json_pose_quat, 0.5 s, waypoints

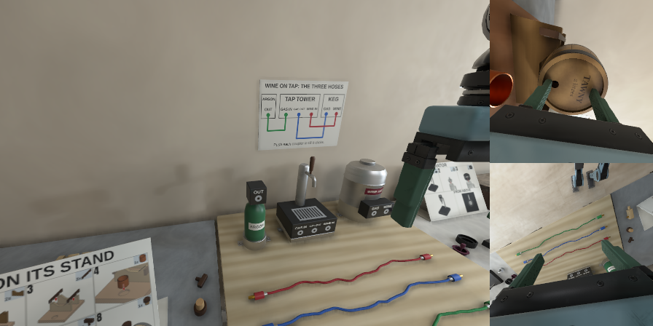R 355 -247 437, 0 0 -100, 0 100 0, 110. L 236 792 150, 100 -5 0, 0 -1 100, 72. Base. Camera 181 0 565, 94 0 -34, 0 -100 0
{"right": {"position": [0.355, -0.247, 0.437], "rotation": [0.001, 0.000, 1.000, 0.001], "gripper": 0.110}, "left": {"position": [0.236, 0.792, 0.150], "rotation": [0.510, 0.516, 0.483, 0.490], "gripper": 0.072}, "base": [0.000, 0.000, 0.000]}

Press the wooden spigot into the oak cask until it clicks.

{"right": {"position": [0.355, -0.247, 0.438]}, "left": {"position": [0.189, 0.795, 0.179]}}
